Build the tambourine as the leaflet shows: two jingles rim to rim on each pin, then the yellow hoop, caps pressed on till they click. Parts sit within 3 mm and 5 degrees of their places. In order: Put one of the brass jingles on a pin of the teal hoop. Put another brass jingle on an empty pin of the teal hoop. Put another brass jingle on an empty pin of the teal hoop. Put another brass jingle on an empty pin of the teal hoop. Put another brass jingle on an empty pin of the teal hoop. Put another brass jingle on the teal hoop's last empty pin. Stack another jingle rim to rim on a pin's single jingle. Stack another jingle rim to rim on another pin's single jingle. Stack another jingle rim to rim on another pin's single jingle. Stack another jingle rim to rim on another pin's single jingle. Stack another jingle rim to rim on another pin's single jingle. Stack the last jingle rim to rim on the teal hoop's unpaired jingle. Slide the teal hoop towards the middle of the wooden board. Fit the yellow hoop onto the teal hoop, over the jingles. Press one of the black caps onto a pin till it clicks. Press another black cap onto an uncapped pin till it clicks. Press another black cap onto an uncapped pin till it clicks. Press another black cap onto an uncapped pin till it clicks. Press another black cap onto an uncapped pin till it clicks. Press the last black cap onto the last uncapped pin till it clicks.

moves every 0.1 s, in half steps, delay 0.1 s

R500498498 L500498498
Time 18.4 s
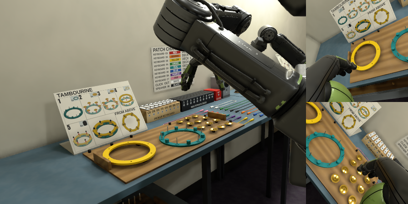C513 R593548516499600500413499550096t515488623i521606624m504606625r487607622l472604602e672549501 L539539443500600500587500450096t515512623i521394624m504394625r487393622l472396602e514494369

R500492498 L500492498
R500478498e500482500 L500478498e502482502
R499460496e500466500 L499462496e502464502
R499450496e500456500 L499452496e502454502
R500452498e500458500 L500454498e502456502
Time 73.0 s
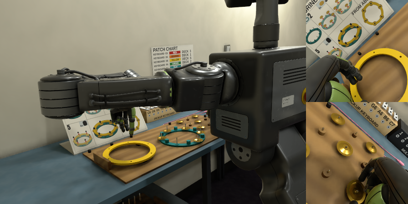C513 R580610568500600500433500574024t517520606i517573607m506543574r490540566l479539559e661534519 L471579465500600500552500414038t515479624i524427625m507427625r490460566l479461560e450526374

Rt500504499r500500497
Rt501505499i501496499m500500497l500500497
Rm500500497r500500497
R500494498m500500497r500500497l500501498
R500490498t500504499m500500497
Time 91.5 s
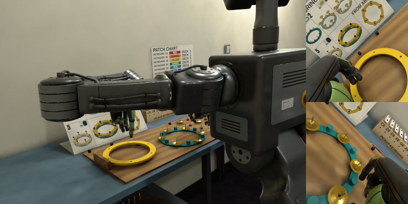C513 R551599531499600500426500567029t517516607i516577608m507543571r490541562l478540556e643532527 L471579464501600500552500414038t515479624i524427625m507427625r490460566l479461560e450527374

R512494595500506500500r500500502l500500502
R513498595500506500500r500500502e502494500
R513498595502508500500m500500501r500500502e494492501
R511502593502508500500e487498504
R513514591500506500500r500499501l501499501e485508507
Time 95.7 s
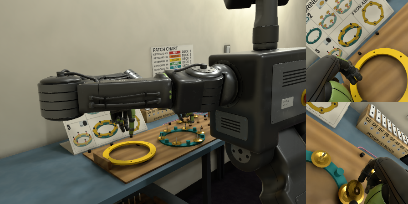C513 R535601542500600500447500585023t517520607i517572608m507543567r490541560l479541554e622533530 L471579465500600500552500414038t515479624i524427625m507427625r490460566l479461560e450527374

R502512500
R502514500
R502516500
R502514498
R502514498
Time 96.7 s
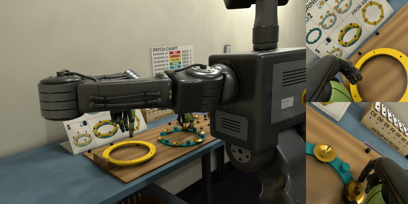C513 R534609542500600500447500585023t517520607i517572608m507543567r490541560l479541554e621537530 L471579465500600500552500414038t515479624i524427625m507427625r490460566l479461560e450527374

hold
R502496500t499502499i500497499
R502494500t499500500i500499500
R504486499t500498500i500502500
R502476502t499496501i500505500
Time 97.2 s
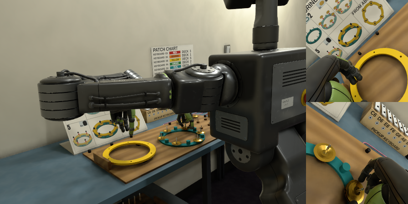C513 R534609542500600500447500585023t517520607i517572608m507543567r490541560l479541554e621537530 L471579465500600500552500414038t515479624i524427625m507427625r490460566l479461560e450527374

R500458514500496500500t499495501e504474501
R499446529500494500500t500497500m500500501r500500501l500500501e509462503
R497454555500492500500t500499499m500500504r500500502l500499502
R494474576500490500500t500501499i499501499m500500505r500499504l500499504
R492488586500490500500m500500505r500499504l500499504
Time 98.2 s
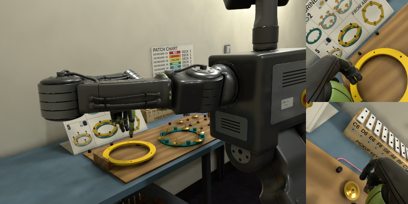C513 R531601571500600500436500577030t516516607i516578607m507543574r491540565l478539559e618533530 L471579465500600500552500414038t515479624i524427625m507427625r490460566l479461560e450527374

R501546508
R502524502500498502500
R502508498500500502500
hold
hold
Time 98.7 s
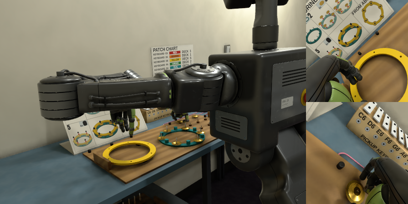C513 R531610575500600500433500575030t516516607i516578607m507543574r491540566l479539560e615539529 L471579465500600500552500414038t515479624i524427625m507427625r490460566l479461560e450527374

hold
Rt501505500i501495501
hold
R504498497
Rt500503500i500495500
Rt500500499i500498499
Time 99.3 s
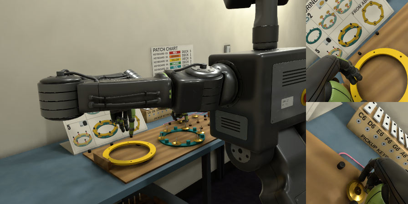C513 R531610575500600500434500575024t517520607i517574608m507543574r491540566l479539560e615539529 L471579465500600500552500414038t515479624i524427625m507427625r490460566l479461560e450527374

Rt500502499i501496498m500500498r499500498l500500498
Ri501496498m500500497r500500497
Rt500504499m500500497l500500497
R502496500i500495499m500500497r500500497
R502492500m500500497l500500498
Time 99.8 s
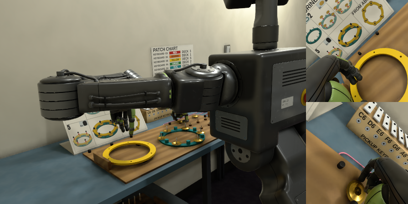C513 R531610575500600500434500575024t517520607i517573608m507543571r490540563l479539557e615539529 L471579465500600500552500414038t515479624i524427625m507427625r490460566l479461560e450527374

R502486500
R502482498m500501498r500501498l500501498
R498468490
R491444479
R479440459500498500500e496464503
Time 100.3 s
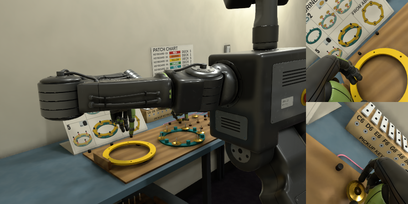C513 R531607574500600500434500575024t517520607i516573608m507544568r490541560l479540555e616537529 L471579465500600500552500414038t515479624i524427625m507427625r490460566l479461560e450527374

R467458432
R458480414500498500500t500505499
R453488410500498500500
R453498410500498500500
R453500410500496500500i501495499e459496495
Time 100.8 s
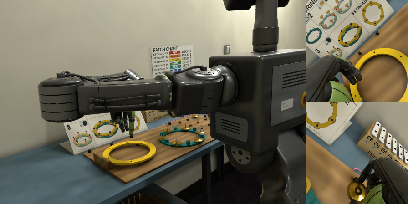C513 R521597557500600500432500574023t516521607i517572608m507544568r490541560l479540554e612531529 L471579464500600500552500414038t515479624i524427625m507427625r490460566l479461560e451528374

R460506417e456496493
R467516434
R481520457
R493508481
hold
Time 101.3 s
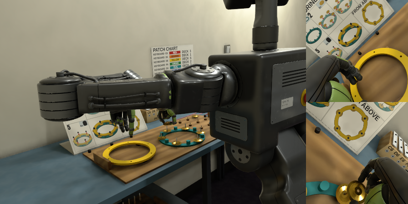C513 R511600538500600501431500573023t516521607i517572608m507544568r490541560l479540554e602532527 L471579464501600500552500414038t515479624i524427625m507427625r490460566l479461560e450527374

hold
hold
hold
R502506500493500509500
R502514500490500516500
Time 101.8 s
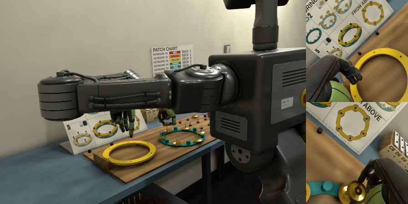C513 R510601537499600500431500572023t516521607i517572608m507544568r490541560l479540554e602533527 L471579465501600500552500414038t515479624i524427625m507427625r490460566l479461560e450527374

R504516501494500513500
R502514500
R502512500
R502514498
R502516498
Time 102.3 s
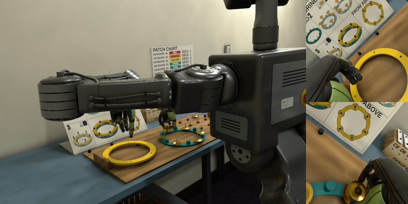C513 R510605537492600496431498573023t516521607i517572608m507544568r490541560l479540554e605537528 L471579465500600500552500414038t515479624i524427625m507427625r490460566l479461560e450527374

R502514500
R502512500
R504508499
R504504499
hold
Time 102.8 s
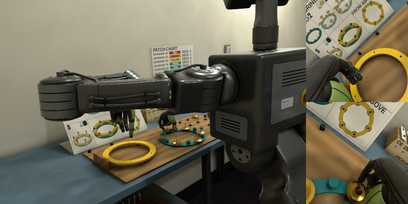C513 R510609537492600496431498573023t516521607i517572608m507544568r490541560l479540554e605540528 L471579465501600500552500414038t515479624i524427625m507427625r490460566l479461560e450527374

hold
hold
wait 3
Rt500502499i500498499
R504496499t499500500i500499500
R504488499t500498500i500502500
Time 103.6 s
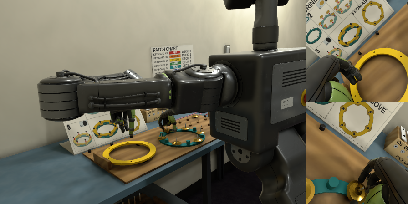C513 R510609537492600496431498573023t517521607i517572608m507544568r490541560l479540554e605540528 L471579464501600500552500414038t515479624i524427625m507427625r490460566l479461560e450527374

R505476503t498495501i500504500
R513454516t499495501i499505500e515466506
R528440532500500498500t500497500i500505500m500500501r500500501l500500501
R545452553i500502500m500499504r500500502l500500502
R558476572502502498500i500501499m500499505
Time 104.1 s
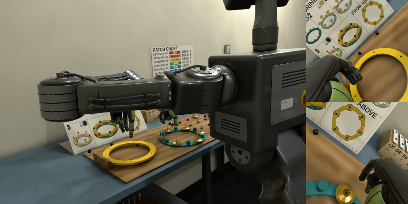C513 R513601541493600496431498573030t515516608i516577608m507544568r490541560l478540554e608534529 L471579464501600500552500414038t515479624i524427625m507427625r490460566l479461560e450527374

R566492580501502496500m500500505r500500502l500500502
R566496584m500500503r500500502e545494503
R564498583502500498500l500500502e541494501
R564498581502502498500r500500502e536498500
R566500580502502498500r500500502e533500501
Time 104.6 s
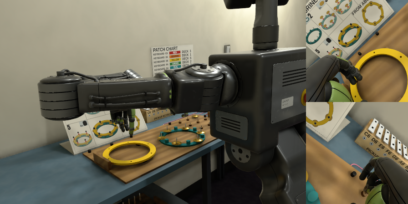C513 R529598562495600497432499573030t516516607i516578607m507543574r490541563l478540557e621531530 L471579465500600500552500414038t515479624i524427625m507427625r490460566l479461560e450527374

R566496580502502498500l500499501
R566498582502502498500r500500502l501499501
R564500581502500498500l501499501
R565508578501500496500
R558520572
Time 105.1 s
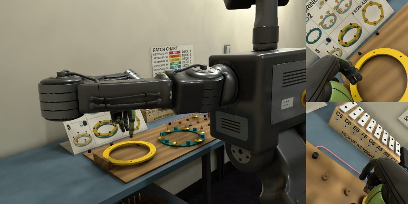C513 R547598585498600498433500574030t516516607i516578607m507543574r490541566l479539559e628533529 L471579465500600500552500414038t515479624i524427625m507427625r490460566l479461560e450527374

R541546550504502497500
R523562527
R510550511e484524499
R502524502
R500506498
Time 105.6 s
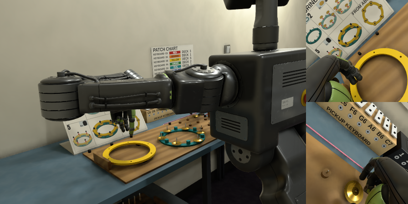C513 R556609597500600499434500575030t516516607i516578607m507543574r490541566l479539559e626541529 L471579465500600500552500414038t515479624i524427625m507427625r490460566l479461560e450527374

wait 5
R500496498
hold
hold
hold
R501496496t500505499i500495500
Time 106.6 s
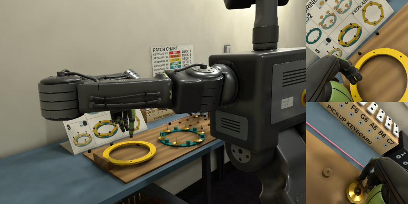C513 R556610597500600500434500575030t516516607i516578607m507543574r490541566l479539559e625541529 L471579465500600500552500414038t515479624i524427625m507427625r490460566l479461560e450527374

hold
R502496498i500495500
Rt501503500i501495500
Rt500499500i500498500
Rt500502500i500496499m500500498r500500498l500500499
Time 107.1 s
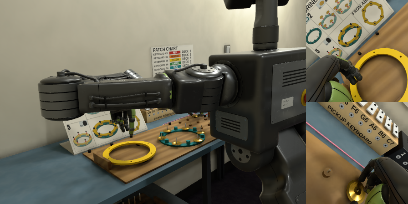C513 R556610597500600500434500575024t516519607i516573608m507543574r490541566l479539559e626541529 L471579465500600500552500414038t515479624i524427625m507427625r490460566l479461560e450527374

Rt500506499i501495498m500500497r500500497l500500497
Ri501495498m500500497
Rt500507498i501493498m500500497r500500497
Rm500500497r499500497l501501498
R502494498m500500497l501501498
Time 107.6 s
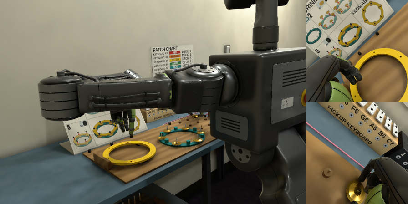C513 R556610596500600500434500575024t516519607i516573608m507544570r491540563l479539557e626541529 L471579465500600500552500414038t515479624i524427625m507427625r490460566l479461560e450527374

R502490498m500500497r500500497l501501498
R502486500m500500497l500500498
R499478496m500500497r500501497l500500498
R493456485500498500500
R483438470t501505499m500501498r500501498l500501498
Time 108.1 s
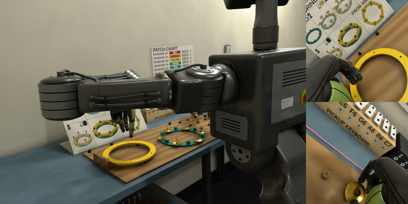C513 R555606596500600500433500575017t516524605i517568606m507544565r490541559l479540553e626539529 L471579465500600500552500414038t515479624i524427625m507427625r490460566l479461560e450527374

R469448446500496500500t501503500i500497500m500501498r500501498
R456470428500496500500t501500502i500502502m500500510r500499508l500499507e502470502
R469488448t500497502m500500507r500499506l500498505
Rt500498501l500499504
Rm500500503r500500502l500500502
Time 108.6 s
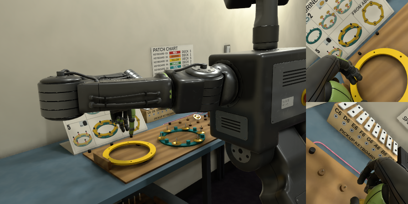C513 R547597584500600500432499573016t517525607i518568608m507544571r490540563l478539557e629532529 L471579464500600500552500414038t515479624i524427625m507427625r490460566l479461560e450527374

R502500500r500500502
hold
Rt500498500i499502500r500500502l501500501
R519502507t498491501i498509500r500500501
R544510521
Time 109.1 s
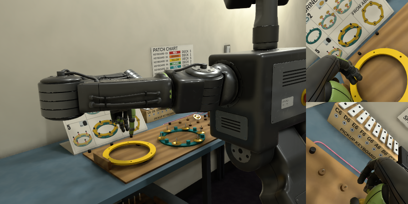C513 R548598584500600500431500573017t517524607i517569608m507543574r490540566l479539559e629532529 L471579465500600500552500414038t515479624i524427625m507427625r490460566l479461560e450527374

R553520526t499493500
R546528523
R529522514
R511508504
hold
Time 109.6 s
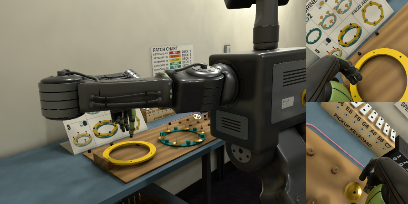C513 R558603589499600500432500573029t516516607i516577608m507543574r490540566l479539559e634535529 L471579465500600500552500414038t515479624i524427625m507427625r490460566l479461560e450527374

R502498498
hold
R502492498
R502482498
R500478500504490499500
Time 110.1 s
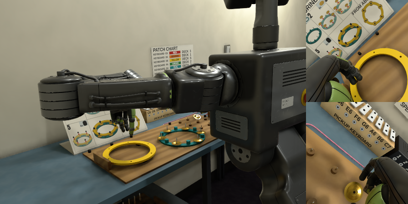C513 R558603589500600500432500573029t516516607i516577608m507543574r490540566l479539559e635535529 L471579465500600500552500414038t515479624i524427625m507427625r490460566l479461560e450527374

R500482500510476498500
R500486500512468498500
R500486498512466496500
R500486498512464496500e502500500
R500486498512464498500
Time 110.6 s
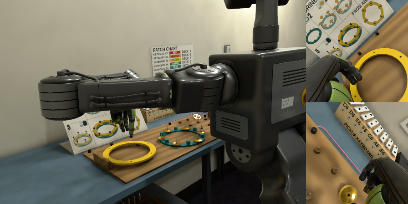C513 R558598590501600509416496554029t516516607i516577608m507543574r490540566l479539559e636535528 L471579465500600500552500414038t515479624i524427625m507427625r490460566l479461560e450527374

R500488500514466498500
R500490502514466498500
R501494504512466498500
R501500504512466496500
R500506502512466496500
